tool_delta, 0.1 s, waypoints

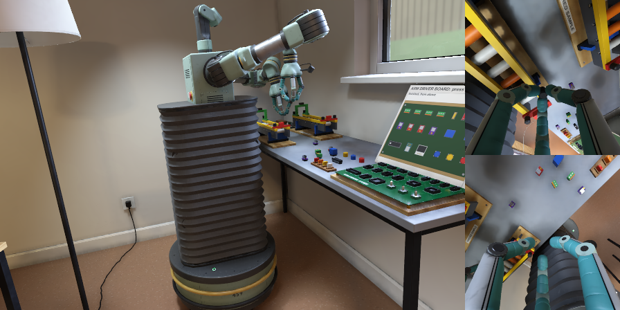R 253 124 1432, 0 100 0, -89 0 -45, 29, tips 0 -22 146, 20 11 147, -20 11 146. L 243 210 1637, 18 98 -11, 96 -15 25, 11, tips 0 14 146, 11 -7 145, -12 -7 146. Base. Camera 1093, -2 24 97, 100 10 0

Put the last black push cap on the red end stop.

R499500500500500500501t500499500i500500500m500500500 L426481519501498505489t500494497i493504496m508505496 B500501500
